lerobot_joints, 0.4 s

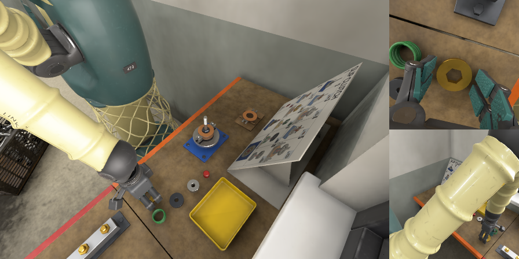R joints 143 16 5 124 -40 -25 -60, 602 -263 21, 0 0 -100, -100 -3 0, 68. Torso joints 608. Base. Camera 874 -261 588, -47 40 -79, 71 70 -7
{"j1.pos": 143.5, "j2.pos": 16.3, "j3.pos": 4.9, "j4.pos": 123.9, "j5.pos": -40.4, "j6.pos": -24.9, "j7.pos": -59.9, "grip.pos": 61, "t1.pos": 608.2, "forward.pos": 0.0, "left.pos": 0.0, "turn_left.pos": 0.0}

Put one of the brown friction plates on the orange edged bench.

{"j1.pos": 143.6, "j2.pos": 16.4, "j3.pos": 4.9, "j4.pos": 123.9, "j5.pos": -40.4, "j6.pos": -25.1, "j7.pos": -60.0, "grip.pos": 61, "t1.pos": 608.1, "forward.pos": 0.0, "left.pos": 0.0, "turn_left.pos": 0.0}
